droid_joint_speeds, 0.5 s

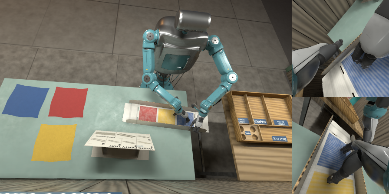R joints 56 0 -58 61 50 -55 -22, 545 79 815, 6 -1 -100, 41 91 2, 96, tips 16 -10 123, 21 106 124, 4 107 125. L joints 77 34 -91 79 46 -50 53, 611 180 833, -2 0 -100, -99 14 2, 0, tips 64 -95 80, 23 -81 105, 5 -84 111. Torso joints 304. Base. Camera 960 -375 2076, -42 11 -90, 0 99 13

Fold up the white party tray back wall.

[0.00, 0.00, 0.00, 0.00, 0.00, 0.00, 0.00, 0.00, 0.000, 0.000, 0.000, 0.000, 0.000, 0.000, 0.000, 0.000, 0.000, -0.03, 0.05, -0.01, 0.09, -0.07, -0.03, 0.06, 1.00, 0.000, 0.000, 0.000, 0.000, 0.000, 0.000, 0.000, 0.000, 0.000, 0.000, 0.000, 0.000, 0.000]
